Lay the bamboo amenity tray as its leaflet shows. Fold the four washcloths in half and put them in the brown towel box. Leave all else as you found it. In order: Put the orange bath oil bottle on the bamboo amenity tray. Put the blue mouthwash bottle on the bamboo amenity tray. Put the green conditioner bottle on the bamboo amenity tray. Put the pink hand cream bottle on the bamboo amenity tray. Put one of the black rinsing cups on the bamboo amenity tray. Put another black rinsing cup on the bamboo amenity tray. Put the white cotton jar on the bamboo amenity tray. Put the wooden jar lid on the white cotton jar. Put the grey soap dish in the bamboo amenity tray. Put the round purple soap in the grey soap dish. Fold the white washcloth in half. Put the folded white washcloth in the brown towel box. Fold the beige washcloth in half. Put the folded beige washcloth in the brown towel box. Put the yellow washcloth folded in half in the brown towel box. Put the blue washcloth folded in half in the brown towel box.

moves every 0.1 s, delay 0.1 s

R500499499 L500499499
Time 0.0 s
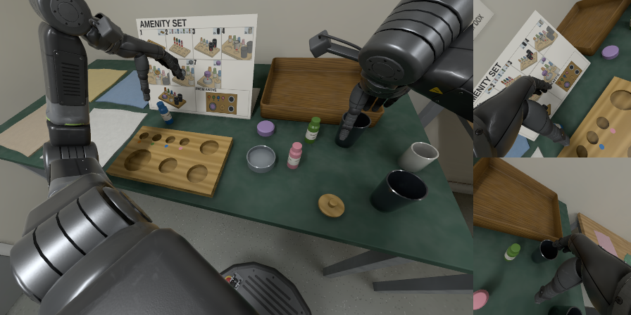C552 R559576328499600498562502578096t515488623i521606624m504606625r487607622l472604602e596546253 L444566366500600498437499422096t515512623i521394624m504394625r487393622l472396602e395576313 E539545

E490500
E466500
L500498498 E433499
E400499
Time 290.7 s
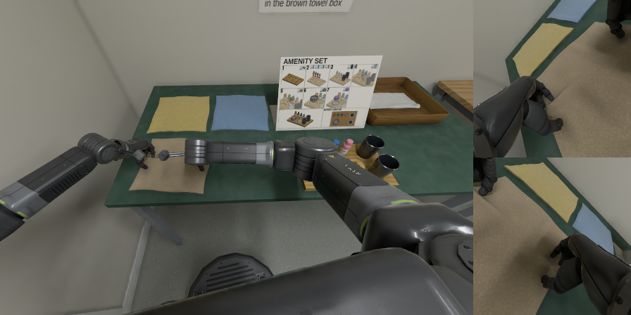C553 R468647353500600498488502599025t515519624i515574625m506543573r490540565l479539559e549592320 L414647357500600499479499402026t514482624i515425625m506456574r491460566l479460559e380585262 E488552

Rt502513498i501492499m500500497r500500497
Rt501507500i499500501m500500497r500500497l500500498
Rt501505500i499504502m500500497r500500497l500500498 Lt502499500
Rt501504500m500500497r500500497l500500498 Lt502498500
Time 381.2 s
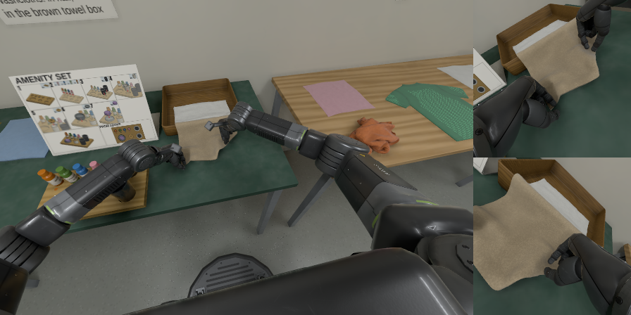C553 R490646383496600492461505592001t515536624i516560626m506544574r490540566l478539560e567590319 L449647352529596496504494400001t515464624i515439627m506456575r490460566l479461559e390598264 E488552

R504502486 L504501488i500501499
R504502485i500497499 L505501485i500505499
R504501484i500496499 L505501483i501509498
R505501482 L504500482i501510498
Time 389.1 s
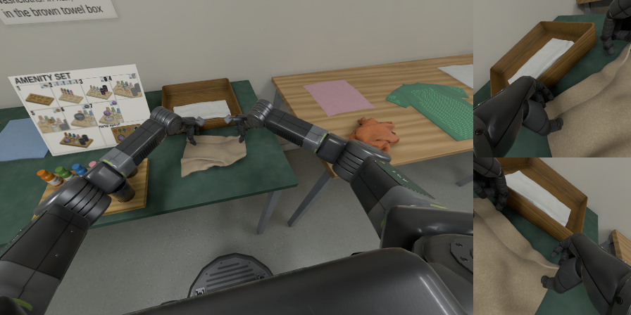C553 R505644387489599494471503596026t515518624i515576625m506544574r490540566l478539560e577592315 L457645385513599500492501400027t515482624i515424625m506456575r490460566l479461559e415593289 E488552

R500499499
hold
Li500501500
R500499499
R500500499 L500501498i499501500
R499502499 L500502498
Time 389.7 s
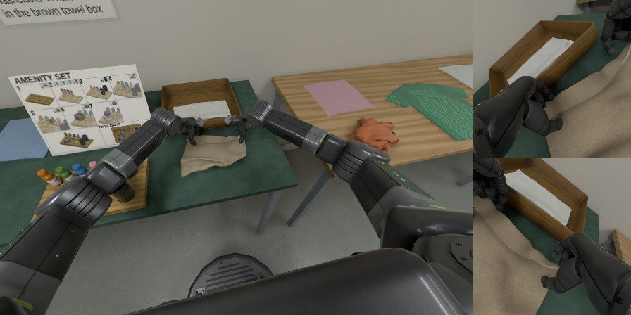C553 R505645387489599494471502596026t515518624i515576625m506544574r490540566l478539560e577592315 L457645385513599500492501400027t515482624i515424625m506456575r490460566l479461559e415593289 E488552

R499503499 L500503499i499502500
R499502499 L500502499i500501500
R499502499 L500502499
R499502498 L500502499
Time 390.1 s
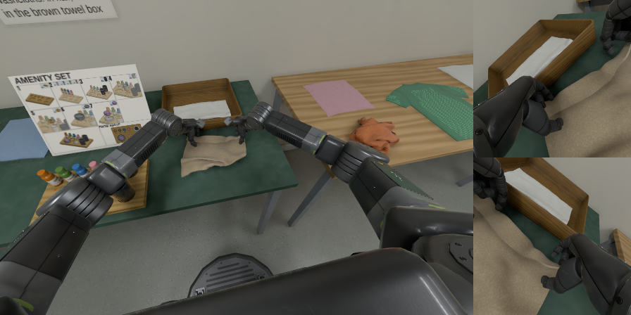C553 R505646387489599494471503596026t515518624i515576625m506544574r490540566l478539560e577593315 L458647385513599500492501400026t515482624i515425625m506456574r490460566l479461559e416594289 E488552

R499502498 L500502499
R499502499 L500503499
R499503499 Lt500499500
R499503499
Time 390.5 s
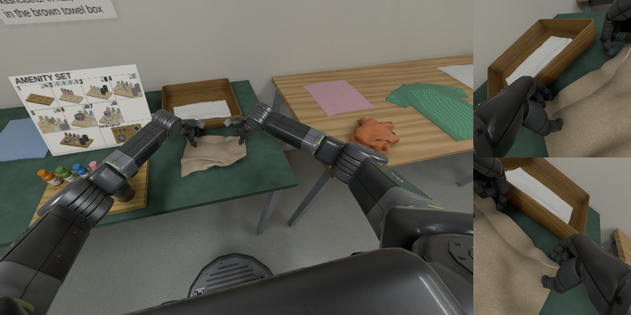C553 R504647387489599494471502596026t514518624i515576625m506544574r490540566l478539560e576593315 L458647385513599500492501400027t515482624i515425625m506456574r490460566l479461559e416594289 E488552

hold
R500503499
Rt502500500
Rt502500501
hold
Lt501498501
Rt502503500i500498500 Lt500497500i500503500
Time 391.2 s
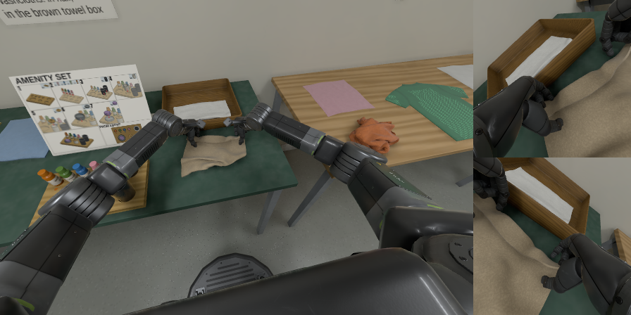C553 R504647387489599494471503596026t514518625i515576625m506544574r490540566l478539560e576593315 L457647385513599499492500400027t515482624i515425625m506456574r490460566l479461559e416594289 E488552

Rt501506500i500495500 Lt500495500i500505500
Lt500494500
R500502499i500495500 L500502499i500505500
Rt501501500i500495500 Lt501499500i500506500
Ri500495500 Li500506500
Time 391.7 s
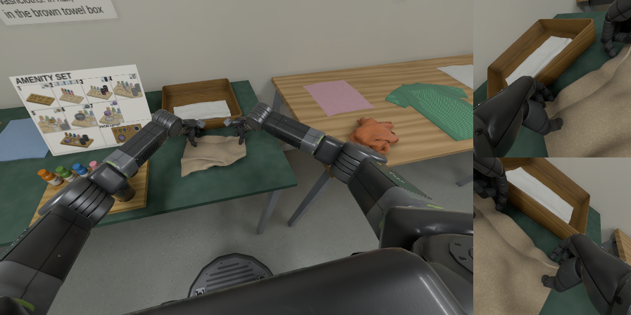C553 R504647387489599494470503596022t514520625i515571625m506544574r490540566l478539560e576593316 L458647385513599499492500400024t514481625i515428626m506456574r490460566l479461559e416594290 E488552

Ri500495500 Li500506500
Ri500495500 Li500507500
Ri500495500 Li501507500
Ri500495500 Li501508499
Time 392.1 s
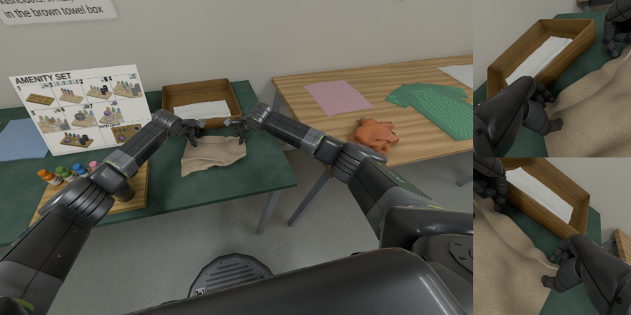C553 R504647387489599494471503596020t514519625i515565625m506544574r490540566l478539560e576593315 L458647385513599500492500400024t514482625i515432626m506456574r490460566l479461559e416594289 E488552

R500501499i500495500 Li501510499
Ri501495500
R500502499i501494500 Li500507500
Ri501494500 Li501507500
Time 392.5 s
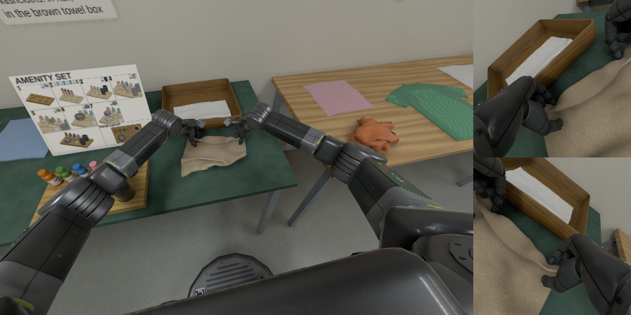C553 R504647387489599494471503596017t514519625i516560626m506544574r490540566l478539560e576593315 L458647385513599500492501400020t514483625i516439626m506456574r490460566l479461559e416594289 E488552

Ri501494500 Li501508500
Ri501494499 Li502510499
Ri501493499 Lt501492499i501509497m500500499
Lt501487498i502512496m501500497r500500498l500499498
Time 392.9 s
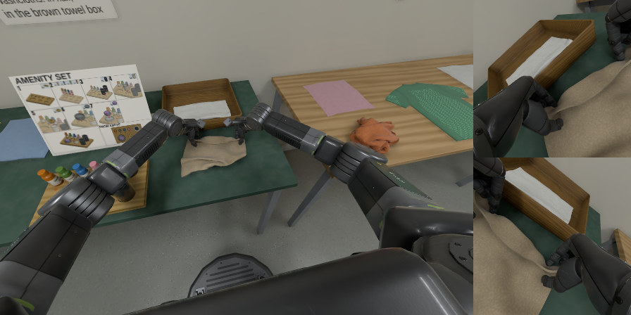C553 R504647387489599494471503596014t514519625i517553626m506544574r490540566l478539560e576593315 L458647386513599500492501400018t514482625i516444627m506456574r490460566l479461559e416594289 E488552

Ri500496499 Lt501484497i501512495r500500497l501500497
Ri500497499 Lm500500497l501499497
Rt501509499i500497499 Lt501488498i501508497m500500497r500500497l501499497
Rt501514498i501493498m500500497r500500497l501501498 Lm500500497r500500497
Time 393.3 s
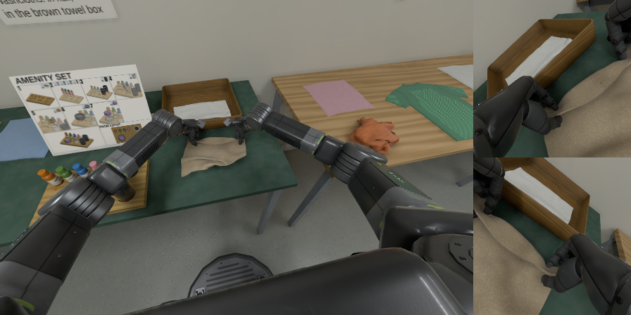C553 R504647387489599494471503596012t514519625i517549625m506544574r490540566l478539560e576593315 L458647385513599500492501400007t515476624i517452624m506456571r490460563l479461557e416594289 E488552

Rt501516497i501491496 Lm500500497l500500498
R500503499t502516497i502490496m500500497r500500497l501501497 Lt501490498i502508497m500500497r500500497l500500498
Rt501514497i502492496m500500497r500500497l501500497 Lt501489498m500500497l500500498
R500502499m500500497r500500497 Lm500500497r500499497l500499498
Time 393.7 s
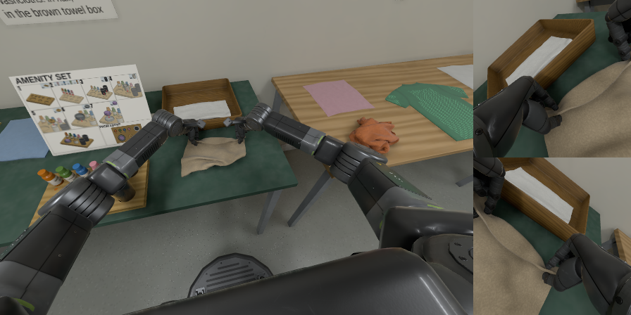C553 R504647387489599494471503596004t515525624i518544623m506544571r490540563l479540558e576593315 L458647385513599500492501400006t515475624i517452624m506456568r490460560l479460554e416594289 E488552

Rt501514497m500500497r500500497l500500498 Li500508497m500500497l500499498
Rt501515497m500500497r500500497l500500498 Li500509497r500499498
Ri499492496m500500497l500500498 Lt500489498m500499498r500499499l500499499
Rm500500497r500501497l500501498 Lt500487498i502511496r500499499
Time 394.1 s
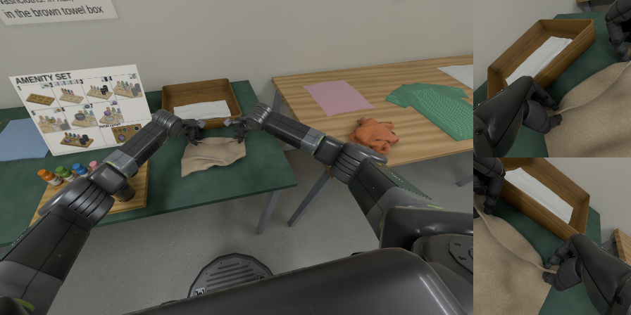C553 R504647387489599494471502596002t515527624i520544623m506544568r490540560l479540555e576593315 L458647385513599500492501400005t516474624i517453624m506456564r490459557l478459552e416594289 E488552

Rm500500497l500501498
Rl500501498 Lt500486497r499499499
Rm500501498r499501499 Lr499499499
Rt502514497l500501499 Lt501485497i502510496
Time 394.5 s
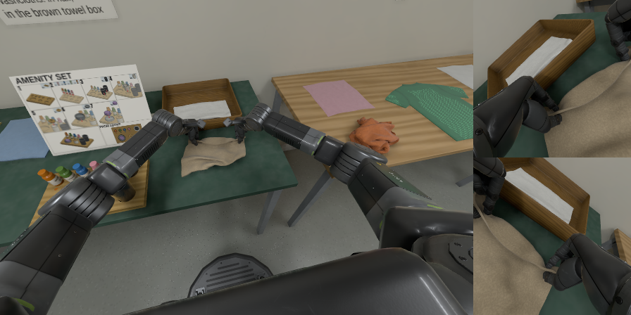C553 R504647387489599494471502596003t514527624i518545623m506544563r490541557l478541552e576593315 L458647386513599500492501400004t516474624i518455624m506455563r490458556l478458551e416594290 E488552

R501501500t502516496i502488495r500501499 L499502499t501483496i502512494
R501500500t502517496r500502499 L499500499i502513494
R501497499 L499498499t501482495
R501495499 L499495499
R501492498t502517496 L500491498
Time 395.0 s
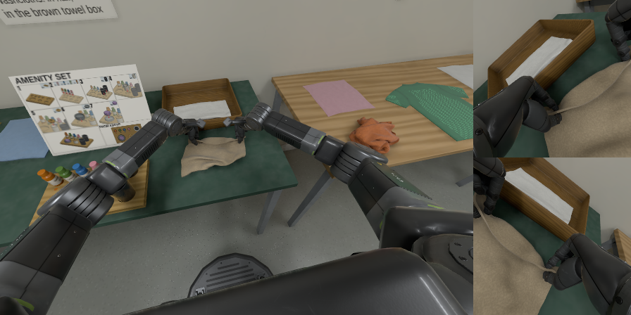C553 R504646387489599494471503596002t515528624i518544623m506545563r490543556l478542551e576593315 L458647385513599499492500400003t516472624i518454624m506455563r490458556l478458551e416594289 E488552

R501488497 L500488497
R501486496 L500485496
R501486496t502517495 L500484495
R500486496501499500500 L501483493501499500500
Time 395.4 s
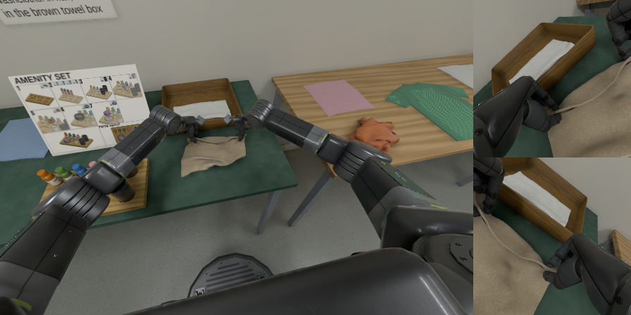C553 R505642386489599494471502596001t515528625i518545624m506545563r490543556l478542551e578592315 L458642384513599500492501400003t516472624i518454624m506455563r490458556l478458551e414593288 E488552

R500483495502498500500 L500483492501498500500
R501480494503498500500 L500482490501497500500
R502478493503498500500 L501481489501497501500
R502478492503498500500 L501479487502497501500
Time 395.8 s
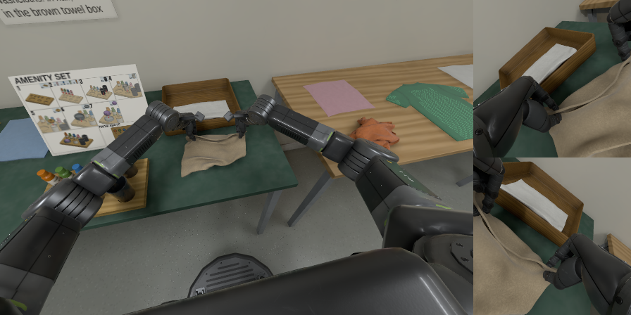C553 R505636384489599497469499595001t515529624i518545624m506545563r490543556l478542551e581591315 L458635381513599502496502400003t516472624i518454624m506455563r490458556l478458551e411593287 E488552

R500477491504498500500 L501477486503498501500
R500476492504498500500 L500476486503498500500
R500474492504498500500 L500475486504498500500
R501472491505498501500 L501473486505498500500
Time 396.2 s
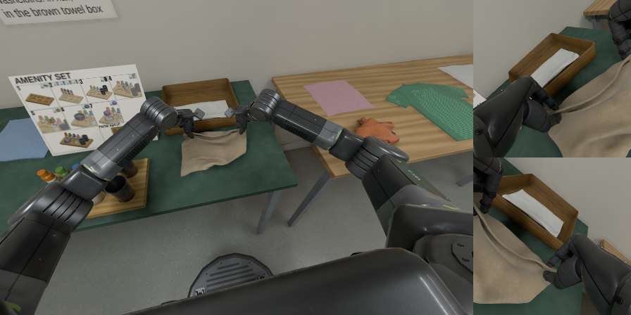C553 R505627382489599502466494594001t515529624i518545624m506545563r490543556l478542551e584588314 L458626376512599506499506400003t515472624i518454624m506455563r490458556l478458551e407592285 E488552

R501471489506498502500e513491499 L501472486505498500500e488494495
R502472488506498503500 L500471485506499500500
R504472487506498503500 L500472484507499500500
R503472487505498503500 L501473483507499500500
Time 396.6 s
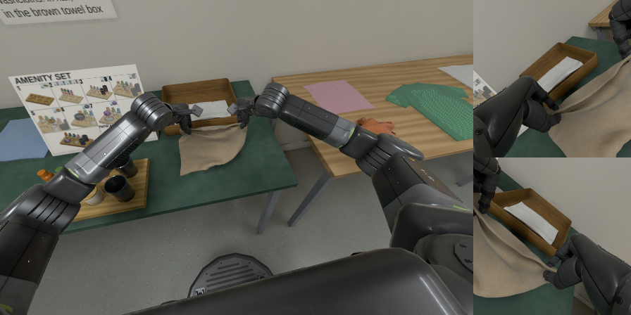C553 R506616378486599510464486592001t515529624i518545624m506545563r490543556l478542551e589585314 L458615371511598515501515401002t515472624i518454624m506455563r490458556l478458551e402591283 E488552

R502473486505498502500 L502475483506498500500
R502475487505498502500 L501476483506498500500
R502477487506498502500i502487494 L502478483505498500500
R502478487506498502500 L501479483505499500500
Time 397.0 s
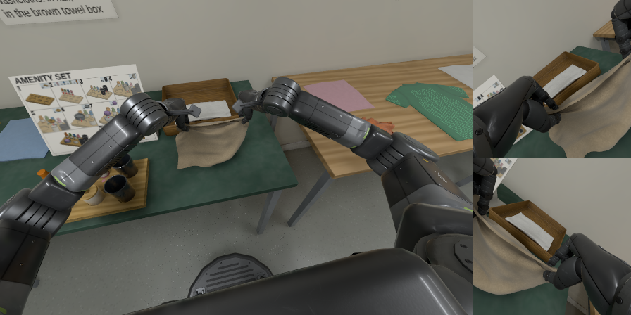C553 R507605373482597517462478590001t515529624i518545624m506545563r490543556l478542551e594583312 L459605365511596524504524403002t515471624i518454624m506455563r490458556l478458551e398590280 E488552

R502479487505498502500 L501479483505499500500
R502479487504498503500 L500479483506498501500
R501480487504498503500 L500480483505498501500
R501482487505499502500 L500482484505499501500
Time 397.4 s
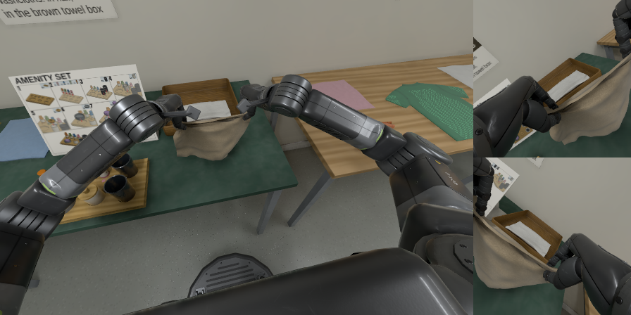C553 R507597369478595523461470587001t515529624i518546624m506545563r490543556l478542551e598582310 L459597359509594532506531405002t515471624i518453624m506455563r490458556l478458551e396590279 E488552

R502483487505499501500 L501482485504499500500e495495499
R501484488504499501500 L501484487504499500500e496494500
R501484490503499502500 L501483488504499500500
R501485491503500502500 L502484489504500501500
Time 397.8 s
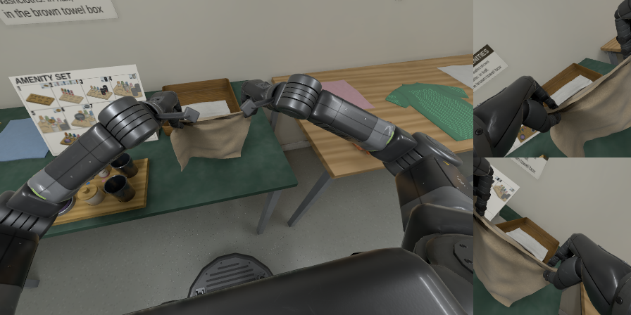C553 R508591365476593529460464584001t515529624i518546624m506545563r490543556l478542551e600580309 L460591354509592537507537407002t515471624i518453624m506455563r490458556l478458551e395588278 E488552

R502485491503500501500 L502485490503500501500
R503486491503500501500e506493499 L503486491503500500500
R502486491503500501500 L502487492503500500500
R501487492502500501500 L501487493503500500500
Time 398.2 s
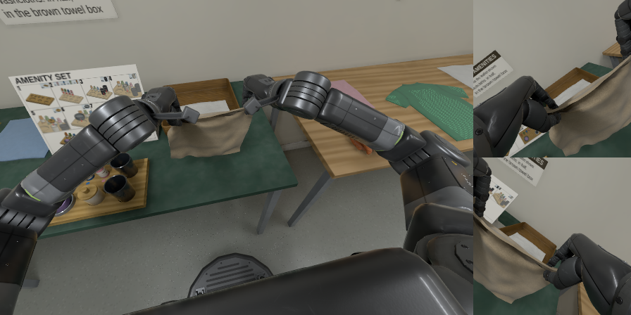C553 R509585362474591533461459583001t515529624i518546624m506545563r490543556l478542551e602578309 L461585351508591542508541409002t515471624i518453624m506455563r490458556l478458551e394587279 E488552

R500488493502500501500 L500487494
R501489494 L500488494502500500500
R501490495502499501500 L500489493
R501491495 L500491493502500500500
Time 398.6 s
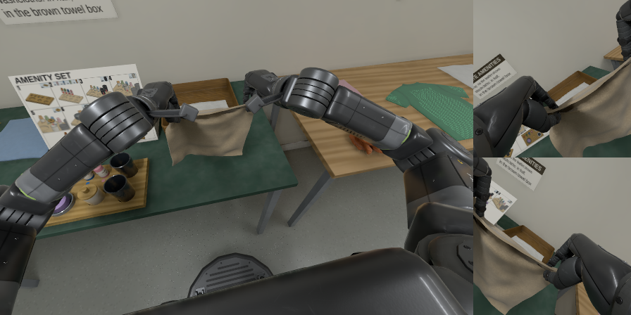C553 R509580359473590535461457581001t515529624i518546624m506545563r490543556l478542551e604576308 L461579348508589545508544411002t515471624i518453624m506455563r490458556l478458551e394585280 E488552

R500492495 L500492494
R500494497501500500500 L500494497
L500496498501501500500
hold
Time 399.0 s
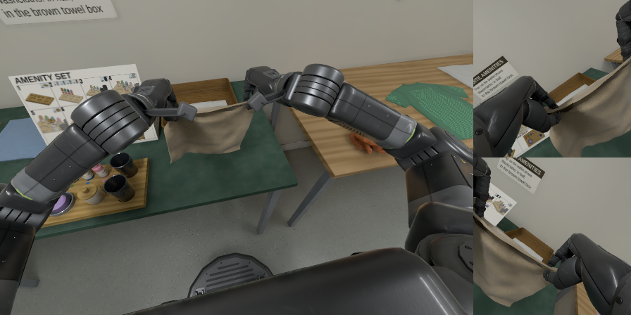C553 R509578359472589536461455581001t515529624i518546624m506545563r490543556l478542551e604576309 L461577347508589546507545411002t515471624i518453624m506455563r490458556l478458551e394585281 E488552

hold
hold
hold
L499500499
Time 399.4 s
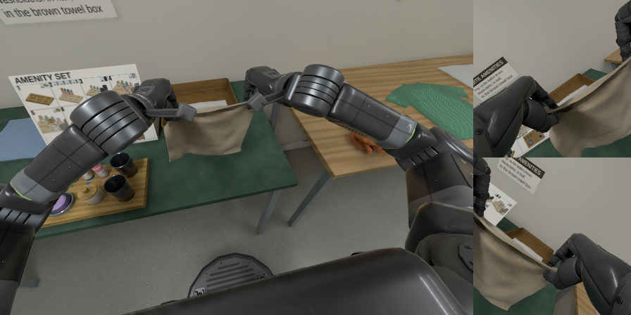C553 R509578359472589536461455581001t515529624i518546624m506545563r490543556l478542551e604576309 L461577347508588546507546411002t515471624i518453624m506455563r490458556l478458551e394585280 E488552

hold
hold
hold
hold
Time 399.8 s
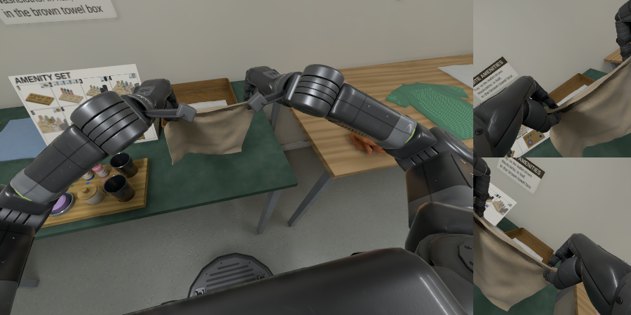C553 R509578359472589536461455581001t515529624i518546624m506545563r490543556l478542551e604576309 L461577347508588546507546411002t515471624i518453624m506455563r490458556l478458551e394585280 E488552

hold
hold
hold
hold
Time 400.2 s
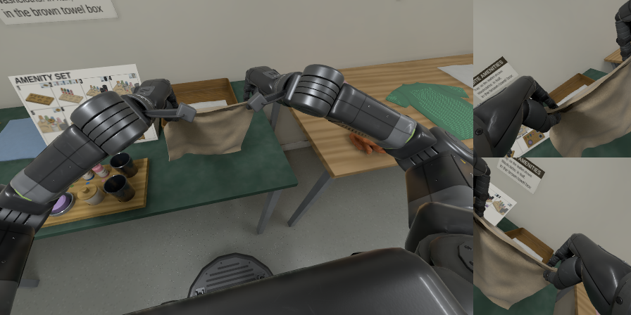C553 R509578359472589536461455581001t515529624i518546624m506545563r490543556l478542551e604576309 L461577347508588546507545411002t515471624i518453624m506455563r490458556l478458551e394585280 E488552

hold
hold
hold
hold
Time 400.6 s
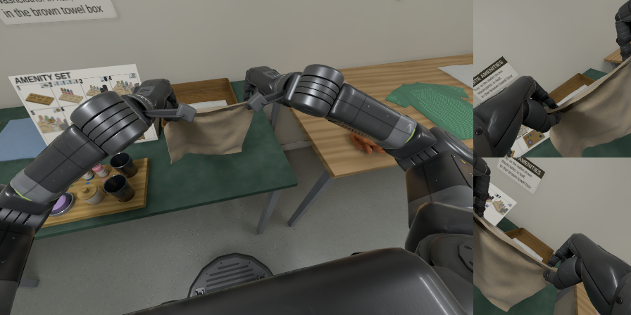C553 R509578359472589536461455581001t515529624i518546624m506545563r490543556l478542551e604576309 L461577347508588546507545411002t515471624i518453624m506455563r490458556l478458551e394585280 E488552

hold
hold
hold
hold
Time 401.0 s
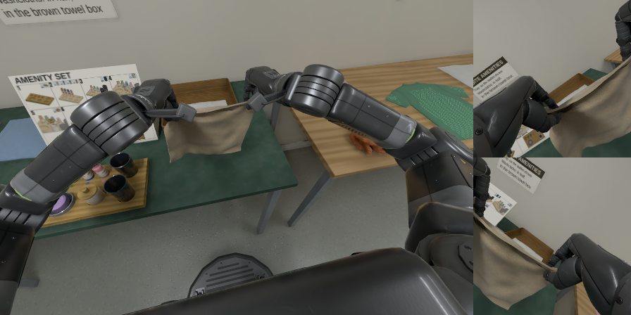C553 R509578359472589536461455581001t515529624i518546624m506545563r490543556l478542551e604576309 L461577347508588546507546411002t515471624i518453624m506455563r490458556l478458551e394585280 E488552

hold
hold
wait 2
R502499495499500500500 L501500495499500500500
R503499491497501499500 L503501492497500500500
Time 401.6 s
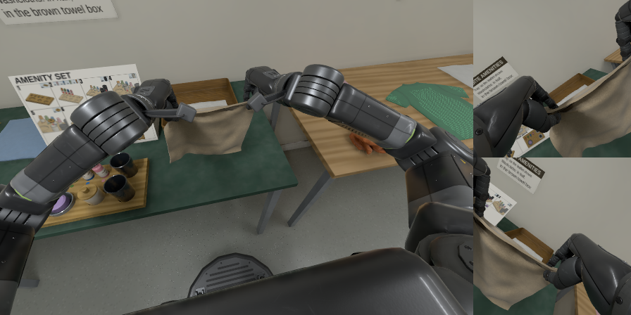C553 R509578359472589536461455581001t515529624i518546624m506545563r490543556l478542551e604576309 L461577347508588546507546411002t515471624i518453624m506455563r490458556l478458551e394585280 E488552

R505499487496501498500 L506502489496500500500
R506499485495500497500 L507502488495500500500
R508500484494500497500 L507505486493500500500
R508502482493500497500 L507507484493499500500
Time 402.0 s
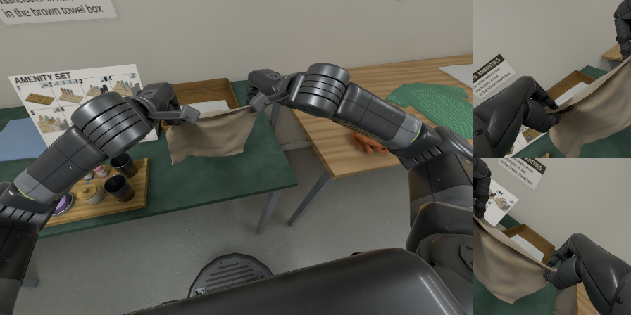C553 R511579354475591531461461583001t515529624i518546624m506545563r490543556l478542551e605574308 L463579344508591541507541409002t515471624i518454624m506455563r490458556l478458551e396585282 E488552

R508504480493500497500 L507509482492500499500e505500504
R507506479493500496500 L506510481492500499500e504501502
R505508479493500496500 L505510481493500500500
R503510479493500497500 L505511482494500500500
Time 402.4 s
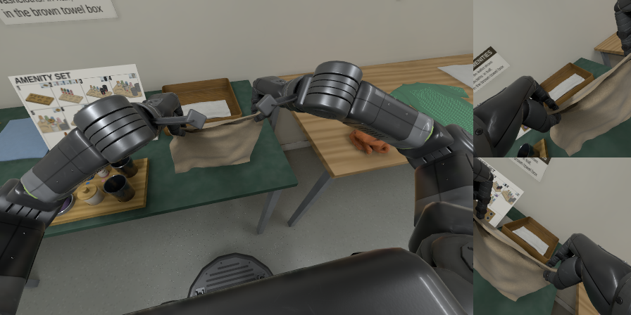C553 R514581346479595523460470587001t515529624i518545624m506545563r490543556l478542551e607572307 L466583337509594532508531405002t515471624i518454624m506455563r490458556l478458551e398585283 E488552

R503513480494500497500 L504513484494500500500
R503515483495500498500 L503514485495500499500
R502518489496500498500 L502516488495500499500
R501521496497500498500 L501519491496500500500
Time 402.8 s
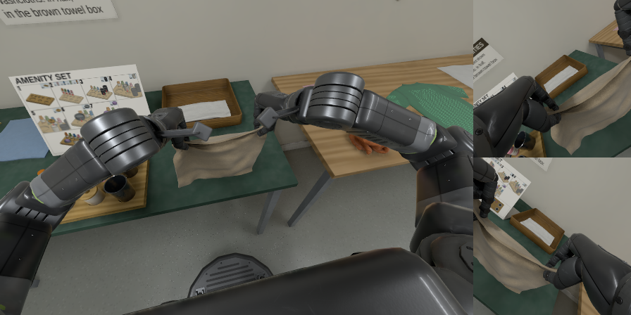C553 R516586339482597515459479589001t515529624i518545624m506545563r490543556l478542551e608573306 L468588330509597524508523403002t515471624i518454624m506455563r490458556l478458551e400588283 E488552

R499522502498500499500 L499521496497500500500
R497521506498499499500 L498521500497500500500
R496518510 L497520505
R496516514 L497518508499500500500
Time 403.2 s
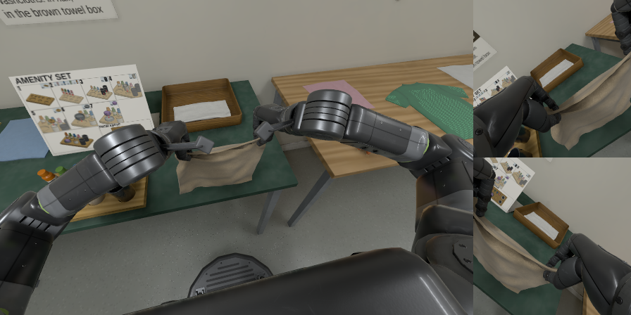C553 R516595339484598511458483589001t515529624i518545624m506545563r490543556l478542551e608577304 L468597328510598519508518402002t515471624i518454624m506455563r490458556l478458551e399593280 E488552

R496515517499499500500e498503500 L496517511499499500500
R496514518 L495517513
R496513518 L495515515
R496514517500499499500 L495514515499499500500
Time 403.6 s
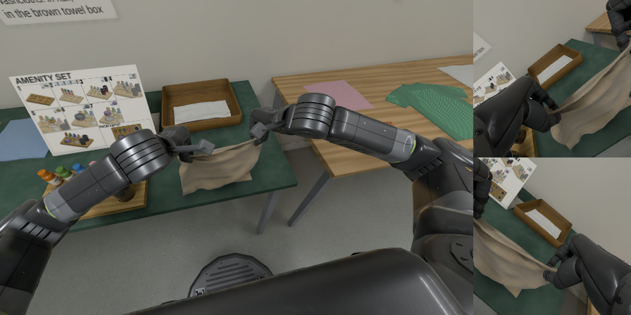C553 R515602345484598509457485589001t515529624i518545624m506545563r490543556l478542551e607579304 L467605332509598517509516402002t515471624i518454624m506455563r490458556l478458551e398595276 E488552

R496514517 L495513516e498500498
R496515518499499499500 L494513517499499499500e498500498
R496515518 L494513517e498501498
R496514517499499500500 L494513516499499500500
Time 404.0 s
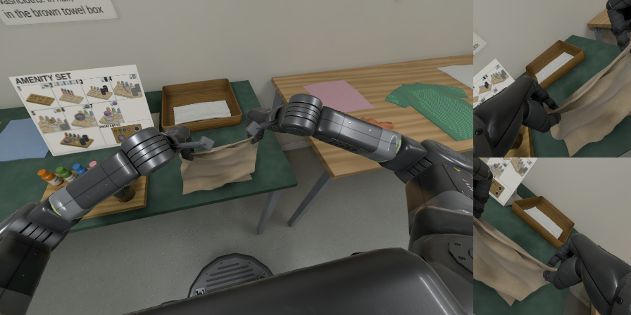C553 R513608352485599508456486589001t515529624i518545624m506545563r490543556l478542551e605581305 L465611339510598516510515402002t515471624i518454624m506455563r490458556l478458551e397596275 E488552

R496513516 L493514516499499500500
R495513517499500499500 L493514516499499500500
R495514517499500499500 L494514516499499500500
R495514517499499499500 L495514517499499500500
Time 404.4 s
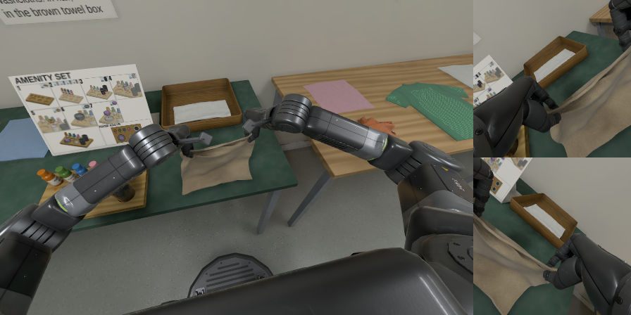C553 R511614359485599506455488588001t515529624i518545624m506545563r490543556l478542551e601584307 L463617346510599514511513401002t515471624i518454624m506455563r490458556l478458551e398597275 E488552

R496514518 L496514517
R495514519 L496513516499499500500t502484496
R496513519500500500500 L496512516
R497514518500499499500 L495512517
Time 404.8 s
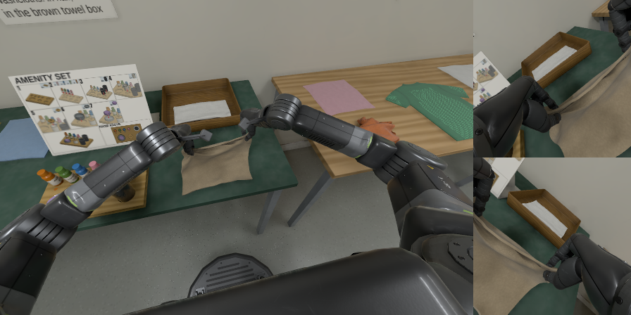C553 R509621368486599504454490588001t515529624i518545624m506545563r490543556l478542551e596587309 L462623354509599512513511401002t514471624i518454624m506455563r490458556l478458551e400598276 E488552

R497514517 L495512517500499500500
R496514516500499500500 L495513517
R497513518500499500500 L495513517500499500500
R497513519 L495513517500499500500e505499505
